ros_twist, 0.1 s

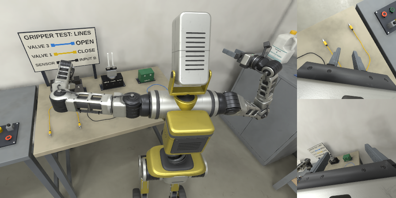R 298 -298 451, 88 47 -7, 45 -86 -23, 110. L 276 611 124, -46 18 -87, 43 90 -4, 37. Base. Camera -490 242 860, 72 -12 -68, -10 -99 7

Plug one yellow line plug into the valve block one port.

right_twist: {linear: {x: 0.000, y: 0.000, z: 0.000}, angular: {x: 0.00, y: 0.00, z: 0.00}}
right_gripper: {position: 0.110}
left_twist: {linear: {x: -0.148, y: 0.136, z: -0.058}, angular: {x: 0.07, y: -0.12, z: 1.37}}
left_gripper: {position: 0.034}
cmd_vel: {linear: {x: 0.000, y: 0.000}, angular: {z: 0.00}}
